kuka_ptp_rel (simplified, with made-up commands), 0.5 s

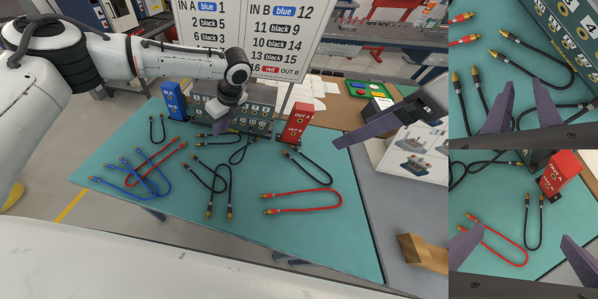R joints 101 67 -77 115 101 -89 9, 446 -253 1106, 26 23 -94, 67 -75 0, 128. L joints 99 16 -106 82 88 -85 119, 537 100 954, 15 19 -97, 80 -60 1, 31. Torso joints 394. Base. Head 10 52. Camera 144 13 1356, 61 11 -79, 17 -98 0

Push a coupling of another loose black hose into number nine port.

R: PTP_REL {A1 0.02, A2 -0.04, A3 -0.01, A4 0.02, A5 -0.01, A6 -0.01, A7 0.06}
L: PTP_REL {A1 -1.53, A2 -0.71, A3 -0.21, A4 -5.26, A5 1.14, A6 -3.74, A7 14.10}
L: GRIP(33.0)
